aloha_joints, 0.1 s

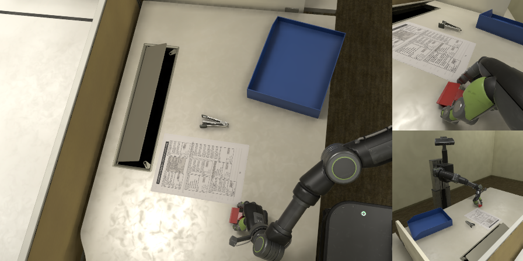R joints 82 -20 52 45 72 88 -5, 549 59 21, 50 -2 -86, -3 -100 0, 35, tips 16 15 114, 17 82 113, 6 50 70, -12 46 64, -26 44 58. Torso joints 740. Camera 468 384 1492, 17 -37 -91, -98 -18 -10
[1.436, -0.344, 0.908, 0.777, 1.262, 1.537, -0.093, 0.42, 0.016, 0.015, 0.114, 0.017, 0.082, 0.113, 0.006, 0.050, 0.070, -0.012, 0.046, 0.064, -0.026, 0.044, 0.058, 0.740]

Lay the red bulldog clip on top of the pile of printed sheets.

[1.436, -0.344, 0.908, 0.777, 1.262, 1.537, -0.093, 0.33, 0.016, 0.017, 0.114, 0.017, 0.079, 0.113, 0.006, 0.050, 0.070, -0.012, 0.046, 0.064, -0.026, 0.044, 0.058, 0.740]
